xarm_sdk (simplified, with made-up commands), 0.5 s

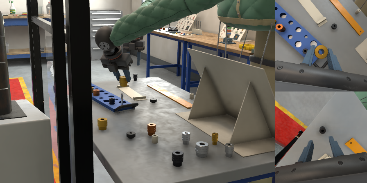R 500 -388 102, 0 0 -100, -80 61 0, 43. L 745 67 139, -45 -36 -82, -63 78 1, 34. Base. Camera 1264 1331 462, -40 -88 -27, -91 42 1
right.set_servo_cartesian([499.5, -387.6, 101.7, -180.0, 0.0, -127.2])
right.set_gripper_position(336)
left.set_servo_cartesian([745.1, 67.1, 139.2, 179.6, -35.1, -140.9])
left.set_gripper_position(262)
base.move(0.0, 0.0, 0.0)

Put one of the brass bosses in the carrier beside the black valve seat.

right.set_servo_cartesian([487.1, -395.0, 74.6, -180.2, 0.0, -127.3])
left.set_servo_cartesian([787.1, -22.4, 92.5, 179.9, -35.1, -132.6])
left.set_gripper_position(172)
base.move(-0.1, 0.0, 0.0)
